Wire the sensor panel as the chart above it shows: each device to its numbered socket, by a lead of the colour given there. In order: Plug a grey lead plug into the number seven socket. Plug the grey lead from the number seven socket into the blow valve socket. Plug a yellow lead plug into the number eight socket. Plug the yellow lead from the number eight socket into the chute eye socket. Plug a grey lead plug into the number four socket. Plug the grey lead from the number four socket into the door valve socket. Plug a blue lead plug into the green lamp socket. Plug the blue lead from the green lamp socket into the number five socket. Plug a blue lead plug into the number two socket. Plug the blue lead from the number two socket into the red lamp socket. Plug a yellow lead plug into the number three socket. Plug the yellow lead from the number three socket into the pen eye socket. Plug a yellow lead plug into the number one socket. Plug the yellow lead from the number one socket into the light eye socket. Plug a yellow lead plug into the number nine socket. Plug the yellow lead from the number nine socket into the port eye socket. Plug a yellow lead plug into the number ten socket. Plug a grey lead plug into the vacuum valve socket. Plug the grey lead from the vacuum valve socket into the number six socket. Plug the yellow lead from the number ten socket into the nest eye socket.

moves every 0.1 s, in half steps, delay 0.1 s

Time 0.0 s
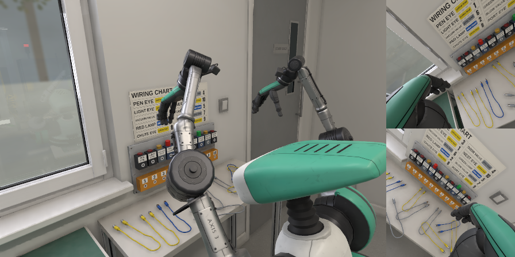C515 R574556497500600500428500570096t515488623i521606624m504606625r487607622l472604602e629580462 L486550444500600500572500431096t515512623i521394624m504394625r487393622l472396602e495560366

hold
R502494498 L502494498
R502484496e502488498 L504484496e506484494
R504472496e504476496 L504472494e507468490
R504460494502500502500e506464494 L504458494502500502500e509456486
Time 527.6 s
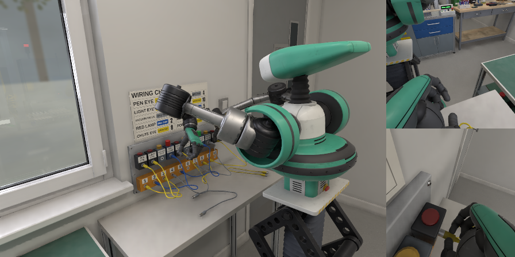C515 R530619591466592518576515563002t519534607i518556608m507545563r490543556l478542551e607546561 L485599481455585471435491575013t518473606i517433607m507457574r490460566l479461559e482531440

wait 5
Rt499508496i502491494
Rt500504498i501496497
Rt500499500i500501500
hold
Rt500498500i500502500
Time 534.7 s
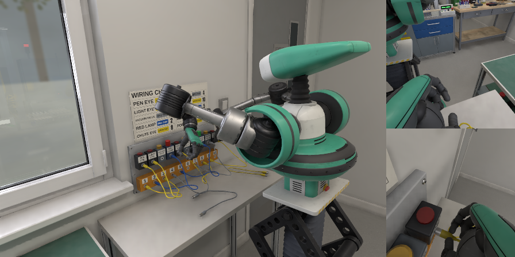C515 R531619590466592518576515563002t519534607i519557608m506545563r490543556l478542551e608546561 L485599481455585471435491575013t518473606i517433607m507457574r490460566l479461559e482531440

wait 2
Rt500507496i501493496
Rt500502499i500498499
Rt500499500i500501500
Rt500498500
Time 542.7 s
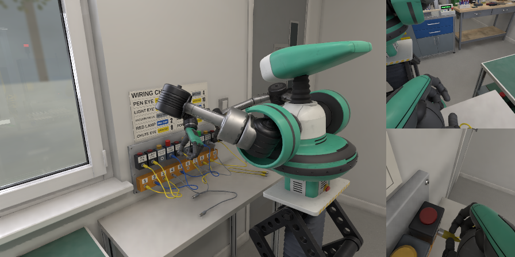C515 R530619591466592518576515563002t517534606i518557608m507546563r490543556l478542551e607547561 L486598481455585471435491575013t518473606i517433607m507457574r490460566l479461559e482531440

hold
Rt502511495i503488493m500499501
Rt503518490i504482488l500500501
R494498506t503521487i504479484
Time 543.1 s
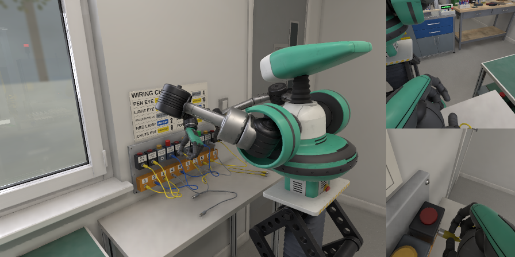C515 R530619591466592519576515563001t516535606i521557609m507545563r490543556l478542551e607547561 L486598481455585471435491575013t518473606i517433607m507457574r490460566l479461559e482531440

R492498506t504522486i502478483
Rm500500499
R494500506l501500499
hold
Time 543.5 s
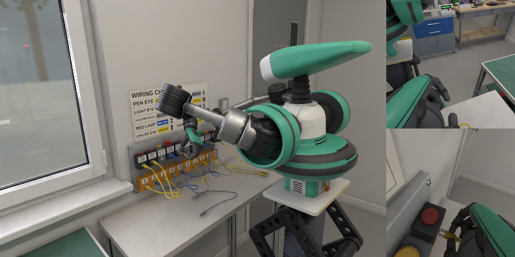C515 R530619591466592519576515563001t515535606i519557609m507545563r490543556l478542552e607547561 L486598481455585471435491575013t518473606i517433607m507457574r490460566l479461559e482531440

hold
R494500506
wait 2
R494500508
hold
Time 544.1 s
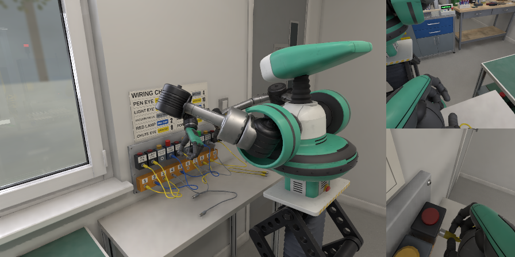C515 R530619591466592519576515563001t515535606i519557609m507545562r490543556l478542551e606547561 L486598481455585471435491575013t518473606i517433607m507457574r490460566l479461559e482531440

R492498508
R491500510
hold
R491500510t506521487
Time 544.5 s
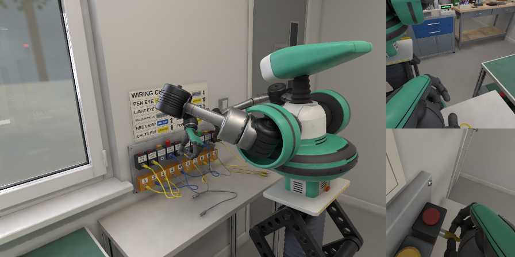C515 R529619592466592518576515563001t515535606i519558609m507545562r490543556l478542551e606547561 L486598481455585471435491575013t518473606i517433607m507457574r490460566l479461559e482531440

hold
R491500512
hold
hold
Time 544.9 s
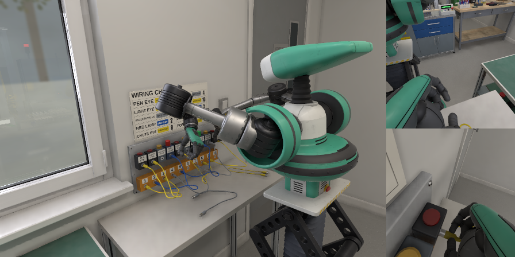C515 R529619592466592518576515563001t514535606i519557609m507545562r490543556l478542551e606547561 L486598481455585471435491575013t518473606i517433607m507457574r490460566l479461559e482531440

hold
R498502504
Rt507521487i505477482
hold
hold
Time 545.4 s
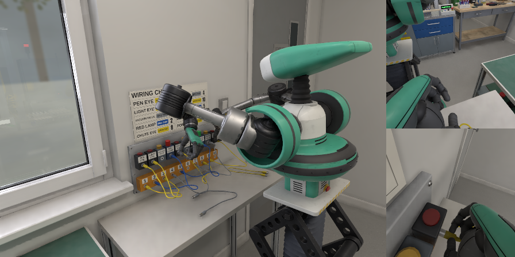C515 R529619592466592519576515563001t515535606i519557609m507545562r490543556l478542551e606547561 L486598481455585471435491575013t518473606i517433607m507457574r490460566l479461559e482531440

R500500502
hold
hold
hold
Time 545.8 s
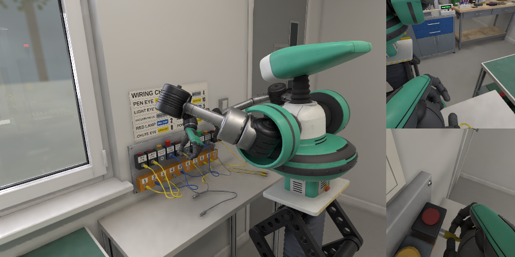C515 R529619592466592518576515563001t515535606i519557609m507545562r490543556l478542551e607547561 L485598481455585471435491575013t518473606i517433607m507457574r490460566l479461559e482531440

hold
R500500500t507522487
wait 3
Rt504514493i503485490
Rt501502499i501497499
Rt500499500i500501500
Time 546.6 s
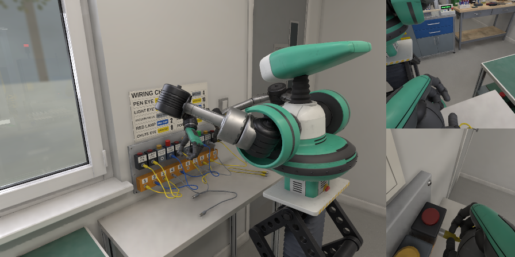C515 R529619591466592518576515563001t516535606i519557609m507545562r490543556l478542551e607547561 L485598481455585471435491575013t518473606i517433607m507457574r490460566l479461559e482531440

Rt500498500i500502500
Rt500497501i499502500
Rt500497500i500502500
Rt500493500i499508499m500499503r500499502l500499502
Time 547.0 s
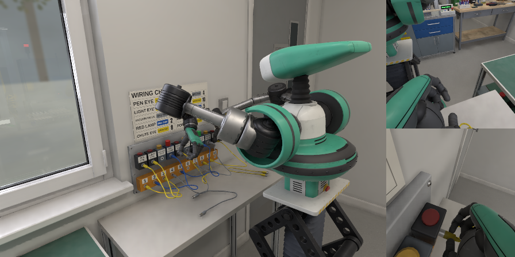C515 R529619592466592519576515563004t516533606i518559609m507545562r490543556l478542551e607547561 L485599481455585471435491575013t518473606i517433607m507457574r490460566l479461559e482531440

Rt501496500i499506499m500499507r500497504l500499503
Rt501499500m500499509r500498506l501497504
Rr500499504l501498505
Rt501501500m500500505r500500502l500500503
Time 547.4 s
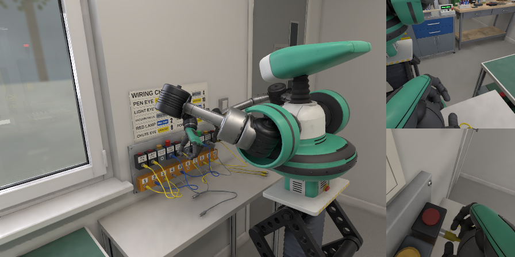C515 R529619592466592518576515563011t517528606i517566608m507543569r490540560l478540554e607547561 L485599481455585471435491575013t518473606i517433607m507457574r490460566l479461559e482531440

Ri500499500r500500502l500500503
Rr500500502
Rr500500502l500499502
Rr500500502l500500502
R500496502t500499500i500501500r500500502
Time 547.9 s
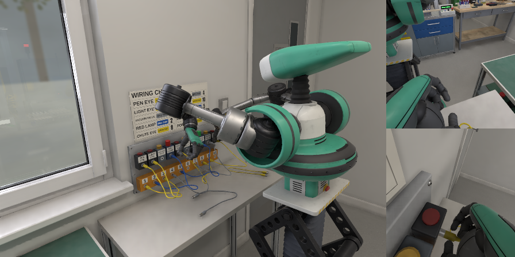C515 R529619592466592518576515563010t517529606i517565608m507543574r490540564l479539558e607547561 L485599481455585471435491575013t518473606i517433607m507457574r490460566l479461559e482531440

R496490508
R494484508
R498478502
R502472496
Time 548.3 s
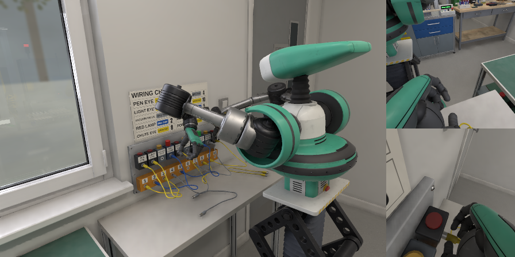C515 R529617593466592518576515563011t517528606i517566608m507543574r490540566l479539560e606546561 L485599481455585471435491575013t518473606i517433607m507457574r490460566l479461559e482531440

R506470492502502500500
R513470489506508500500
R523470485512516503500
R535474482514522503500
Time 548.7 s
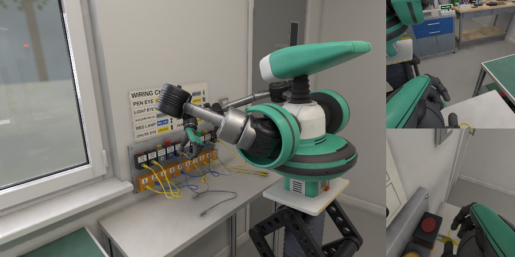C515 R531611591466591523579514560011t517528606i517566608m507543574r490540566l479539560e608543561 L485599481455585471435491575013t518473606i517433607m507457574r490460566l479461559e482531440

R543478482516526503500
R547482483516526503500
R547488485516526503500
R543492484514528503500
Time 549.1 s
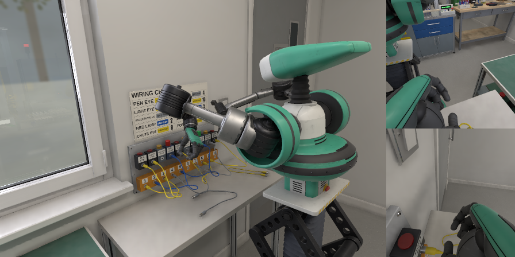C515 R540606588469587539588510547011t517528606i517566608m507543574r490540566l479539560e611540561 L485599481455585471435491575013t518473606i517433607m507457574r490460566l479461559e482531440

R537498486508530500500
R533502488502530498500e494498498
R531504490498530496500e490488493
R533504490498532496500e490488493
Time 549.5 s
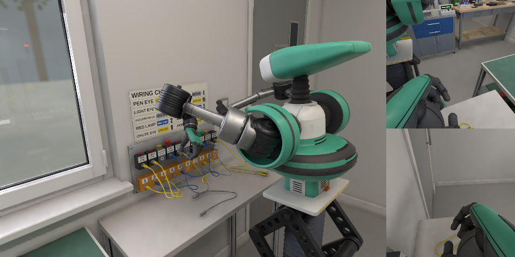C515 R548606586479584549596508527011t517528606i517566608m507543574r490540566l479539560e612540561 L485599481455585471435491575013t518473606i517433607m507457574r490460566l479461559e482531440

R533502490498532498500e492492496
R533504490498530498500e492490496
R533506490500530498500e492490496
R533506492500530496500e496498498
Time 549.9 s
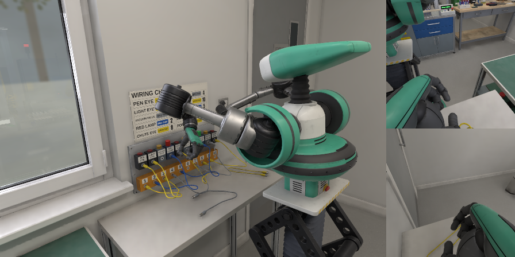C515 R556607583492585552600507504011t517528606i517566608m507543574r490540566l479539560e611537560 L485598481455585471435491575013t518473606i517433607m507457574r490460566l479461559e482531440

R531506492498532496500
R528508494498532498500
R528506494500530498500e508520508
R530510494500530498500
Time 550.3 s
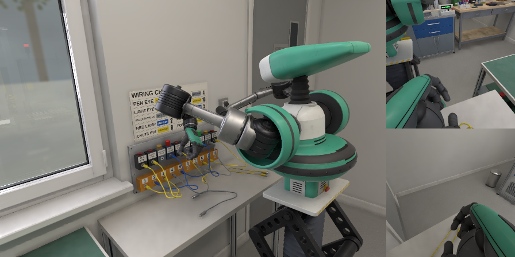C515 R563608582506585552598505481011t517528606i517566608m507543574r490540566l479539560e611538560 L485598481455585471435491575013t518473606i517433607m507457574r490460566l479461559e482531440

R530510494498532498500
R528512494498532498500
R526510495500530498500
R526512495500530498500
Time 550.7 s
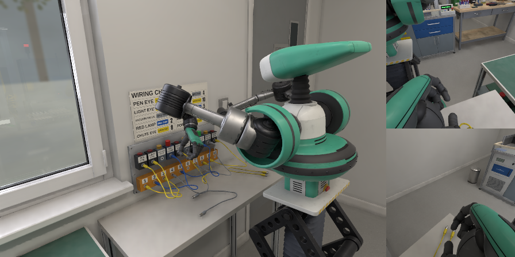C515 R570610580519585549591503459011t517528606i517566608m507543574r490540566l479539560e612542562 L485599481455585471435491575013t518473606i517433607m507457574r490460566l479461559e482531440

R526512495498530498500
R526510497498530496500
R524510499500532496500
R522514499500532498500e508506502
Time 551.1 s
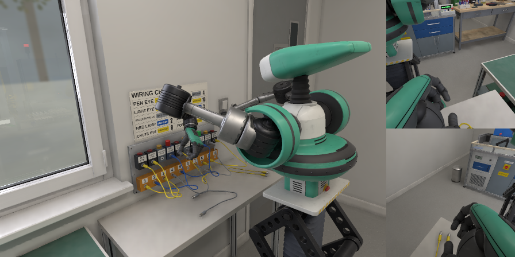C515 R576613579531585543579501439011t517528606i517566608m507543574r490540566l479539560e614545563 L485598481455585471435491575013t518473606i517433607m507457574r490460566l479461559e482531440

R522514499500530498500
R520512499500530498500
R520516499500530500500
R522516501500530500500
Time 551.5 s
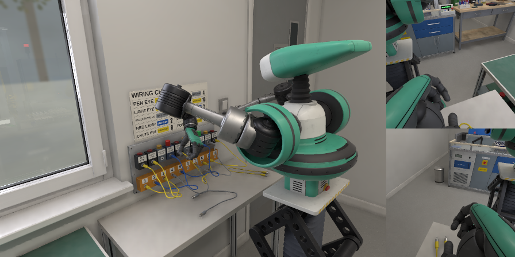C515 R581616579542584534563500423011t517528606i517566608m507543574r490540566l479539560e616547564 L485599481455585471435491575013t518473606i517433607m507457574r490460566l479461559e482531440

R522518501500530500500
R522520501500532500500
R522524501500532502500
R522526501500530502500
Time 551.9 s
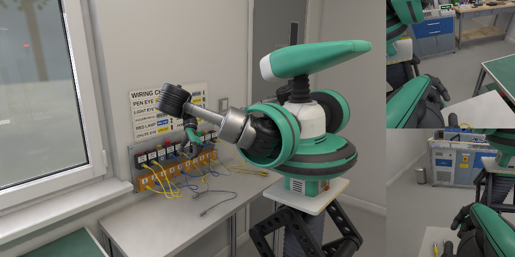C515 R586620579548584524543500410011t517528606i517566608m507543574r490540566l479539560e620550565 L485599481455585471435491575013t518473606i517433607m507457574r490460566l479461559e482531440

R522528501500530500500
R520530503500530500500
R518532503500530500500
R516532505500530500500
